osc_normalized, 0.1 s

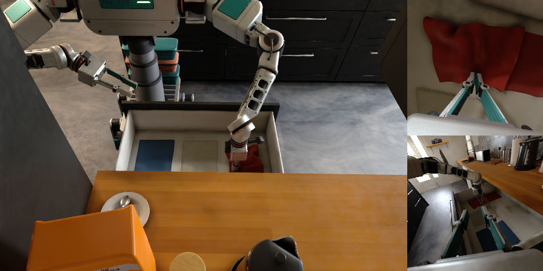R 431 31 1036, 23 90 -36, 97 -26 -2, 36. L 571 444 722, 0 0 -100, 100 0 0, 4. Camera 1275 317 1791, -63 -1 -77, -1 100 0

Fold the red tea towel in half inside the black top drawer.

[0.000, 0.000, 0.000, 0.000, 0.000, 0.000, 0.50, -0.007, 0.007, 0.050, 0.000, -0.004, 0.000, 0.91]
